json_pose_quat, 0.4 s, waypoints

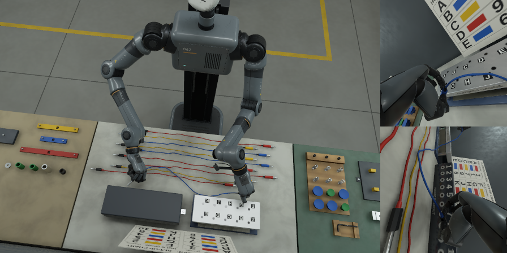R 634 -253 55, 64 -32 -70, 58 80 17, 2, tips 16 32 108, 25 57 109, 6 45 64, -14 43 56. L 649 253 120, 8 20 -98, -87 -46 -17, 1, tips 16 -33 107, 25 -57 109, 6 -45 63, -14 -43 56. Base. Camera 965 23 1394, -44 -3 -90, -12 99 3
{"right": {"position": [0.634, -0.253, 0.055], "rotation": [0.387, 0.317, 0.865, -0.042], "gripper": 0.002, "thumb": [0.016, 0.032, 0.108], "index": [0.025, 0.057, 0.109], "middle": [0.006, 0.045, 0.064], "ring": [-0.014, 0.043, 0.056]}, "left": {"position": [0.649, 0.253, 0.120], "rotation": [0.106, -0.854, 0.510, 0.014], "gripper": 0.001, "thumb": [0.016, -0.033, 0.107], "index": [0.025, -0.057, 0.109], "middle": [0.006, -0.045, 0.063], "ring": [-0.014, -0.043, 0.056]}, "base": [0.000, 0.000, 0.000]}

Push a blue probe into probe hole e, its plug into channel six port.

{"right": {"position": [0.622, -0.229, 0.059], "rotation": [0.381, 0.212, 0.900, -0.002], "gripper": 0.000, "thumb": [0.018, 0.038, 0.105], "index": [0.025, 0.053, 0.107], "ring": [-0.013, 0.042, 0.057]}, "left": {"position": [0.704, 0.176, 0.147], "rotation": [-0.043, -0.879, 0.451, -0.146], "gripper": 0.000, "thumb": [0.019, -0.042, 0.104], "index": [0.024, -0.049, 0.104], "middle": [0.006, -0.045, 0.064], "ring": [-0.013, -0.042, 0.056]}}
